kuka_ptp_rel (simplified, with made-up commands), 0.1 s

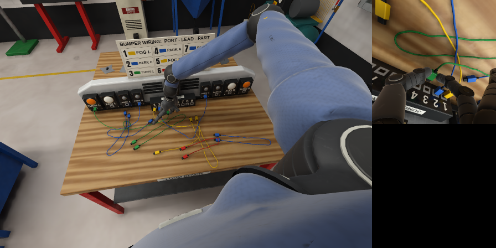R joints 88 42 -124 94 -44 -14 41, 812 -313 906, 24 3 -97, -14 99 -1, 65, tips 0 -17 174, 15 126 155, -15 16 178. Torso joints 944. Base. Head -30 53. Camera 123 -45 1752, 52 -30 -80, -51 -86 0

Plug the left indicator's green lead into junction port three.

PTP_REL {A1 -0.20, A2 0.11, A3 0.25, A4 -0.05, A5 0.02, A6 -0.19, A7 -0.26}
GRIP(49.8)
